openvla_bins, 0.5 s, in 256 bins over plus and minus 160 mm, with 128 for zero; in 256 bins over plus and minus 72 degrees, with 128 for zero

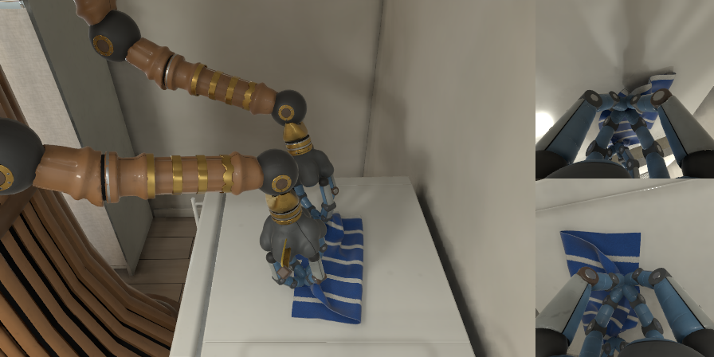R 78 209 914, 23 78 58, -58 -37 73, 0, tips 0 -13 174, 12 -1 174, 1 5 169, -12 0 173. L 127 97 1050, 28 90 34, 80 -42 43, 3, tips 0 13 175, 8 2 171, 0 -9 172, -12 -2 174. Camera 768, -5 -78 -62

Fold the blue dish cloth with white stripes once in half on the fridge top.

127 136 142 128 128 128 0 128 128 129 128 128 128 128 128 128 128 128 128 127 141 133 124 131 126 0 128 128 128 128 128 128 128 128 128 128 128 128
